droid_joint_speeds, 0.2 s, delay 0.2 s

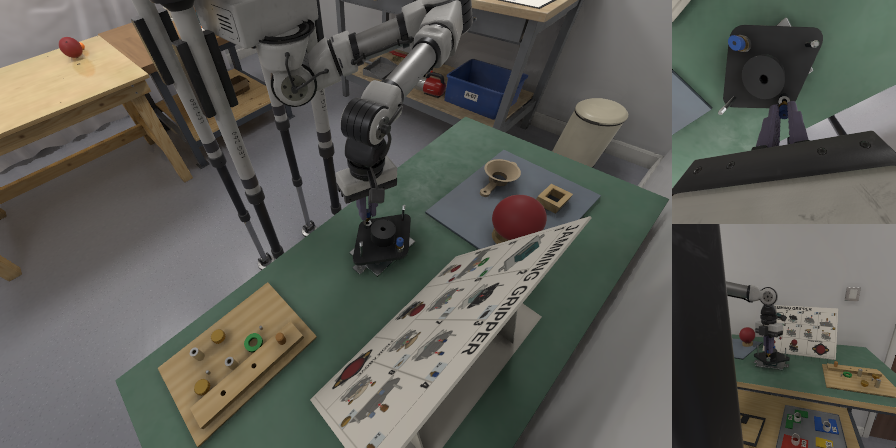R joints -55 106 86 136 77 81 -60, 562 -83 95, 0 0 -100, -35 -94 0, 12. Torso joints 625. Base. Camera 887 -409 618, -51 38 -77, 67 74 -9

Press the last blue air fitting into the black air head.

[0.01, -0.01, 0.04, 0.01, 0.04, -0.02, -0.01, 0.94, 0.000, 0.000, 0.000, 0.00]
